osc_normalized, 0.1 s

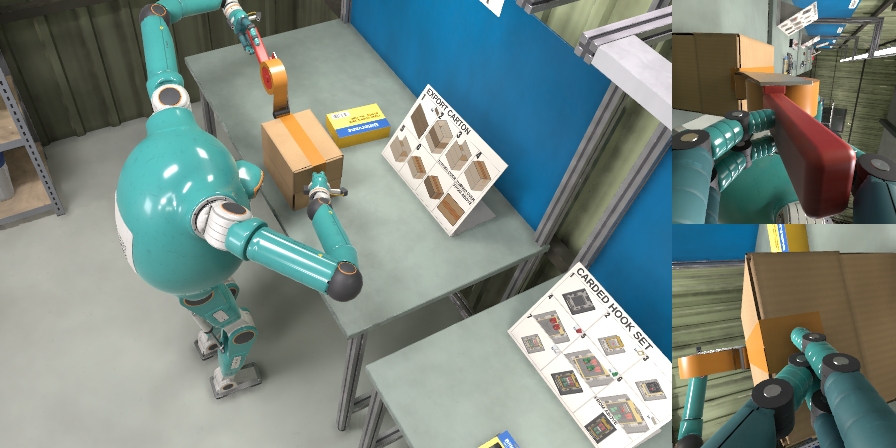R 380 -24 180, 40 85 -34, -15 -31 -94, 0, tips 0 23 142, 12 14 156, -12 18 157. L 368 445 329, 11 -97 -23, 1 -23 97, 15, tips 0 20 147, 12 -13 143, -12 -13 144. Base. Camera -227 -1187 1571, 32 54 -78, 89 -44 6

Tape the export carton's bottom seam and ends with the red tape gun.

[0.000, 0.000, 0.000, 0.000, 0.000, 0.000, 1.00, 0.000, 0.000, 0.000, 0.000, 0.000, 0.000, 0.000, 0.000, 0.000, -0.001, -0.002, -0.009, -0.027, -0.004, 0.003, 1.00, 0.000, -0.003, -0.006, 0.000, 0.000, 0.000, 0.000, 0.000, 0.000, 0.000, 0.000, 0.000]
